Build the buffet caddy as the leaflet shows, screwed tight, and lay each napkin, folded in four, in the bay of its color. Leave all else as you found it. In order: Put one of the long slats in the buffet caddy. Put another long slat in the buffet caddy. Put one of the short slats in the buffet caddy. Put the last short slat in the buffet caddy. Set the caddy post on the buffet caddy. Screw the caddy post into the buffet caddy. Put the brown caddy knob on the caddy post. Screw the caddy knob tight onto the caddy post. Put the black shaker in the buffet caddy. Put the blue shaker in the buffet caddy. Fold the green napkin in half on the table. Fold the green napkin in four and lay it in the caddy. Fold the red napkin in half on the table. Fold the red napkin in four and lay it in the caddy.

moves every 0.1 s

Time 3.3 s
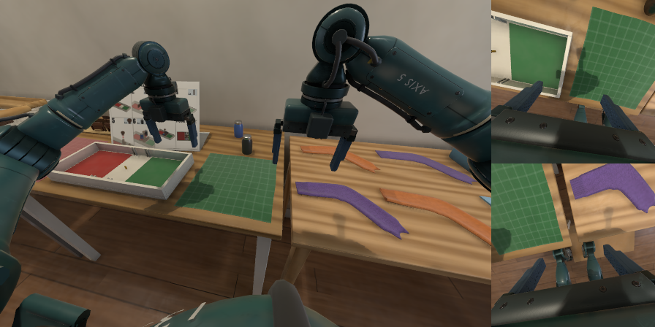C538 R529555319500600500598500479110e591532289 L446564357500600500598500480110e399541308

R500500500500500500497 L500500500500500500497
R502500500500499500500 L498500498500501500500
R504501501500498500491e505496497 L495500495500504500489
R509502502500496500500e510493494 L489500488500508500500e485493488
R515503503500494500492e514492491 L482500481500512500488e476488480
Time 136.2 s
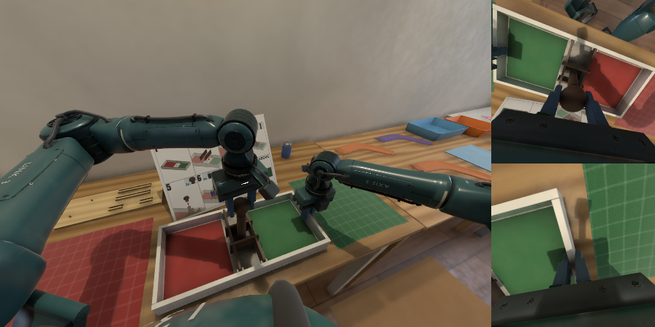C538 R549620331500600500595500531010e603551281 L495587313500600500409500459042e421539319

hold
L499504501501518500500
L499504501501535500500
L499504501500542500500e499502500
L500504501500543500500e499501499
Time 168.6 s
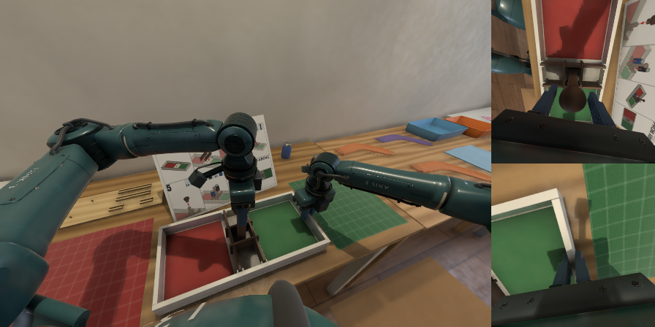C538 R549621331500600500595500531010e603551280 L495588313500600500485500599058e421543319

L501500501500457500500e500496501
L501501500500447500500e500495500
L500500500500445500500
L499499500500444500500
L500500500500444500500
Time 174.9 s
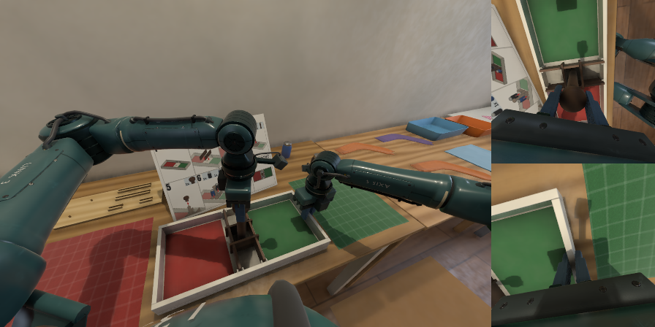C538 R549620331500600500595500531010e603551281 L496587313501600500487500401042e420539319

L498501501501545501500
L498501501501545501500
L499501501501545501500
L499501501501546500500e500500500
L499501501501546500500e499500500
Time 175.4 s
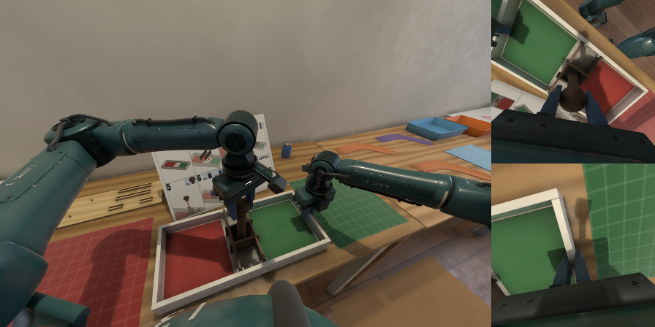C538 R549620331500600500595500531010e604551281 L496587313500600499424500435042e421541319

L499501502501546500500e499500499
L499501502501546500500e499501500
L499501502501546500500e499501500
L499501502501545500500
L499501502501545500500
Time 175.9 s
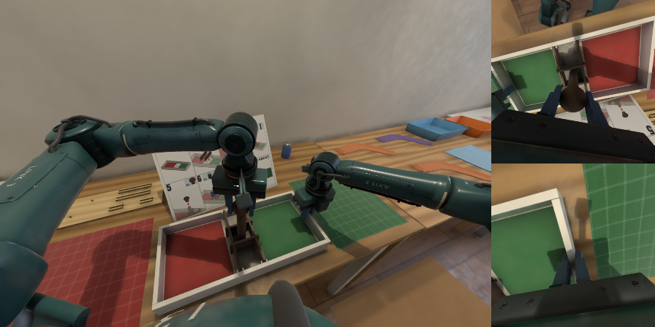C538 R549620331500600500595500531010e603551281 L495588313500600500402500522042e421542319

L500501502501546500500
L500501502501546500500
L500501501500546500500
L500501501500545500500
L500501501500545500500e499499500
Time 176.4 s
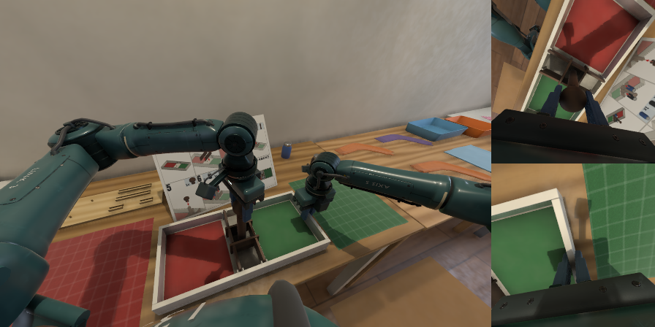C538 R549620331500600500595500531010e604551281 L495588313500600500444500583042e421543319

L500501501500543500500
L500501501500527500500
hold
hold
L500501501500500500500
hold
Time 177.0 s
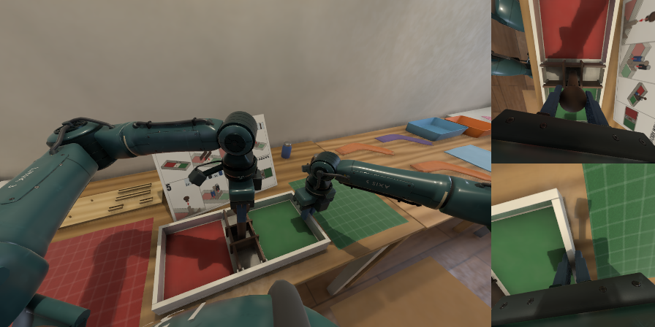C538 R549620331500600500595500531010e604551281 L495588313500600500490500599042e421542319

hold
hold
L500500501501500500516
hold
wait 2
L500500499499496500500
